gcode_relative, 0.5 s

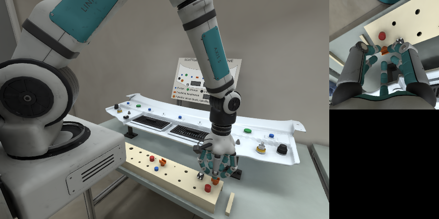R 413 -271 106, 0 -1 -100, 98 19 0, 36, tips 0 -26 147, 25 -8 146, 15 21 147, -15 21 147, -25 -8 147. Base. Camera -66 -357 485, 80 50 -33, 53 -85 1

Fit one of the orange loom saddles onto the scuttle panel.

G91 G1 X2.0 Y-0.5 Z-4.9 A0.0 B0.0 C-0.2 S36.2
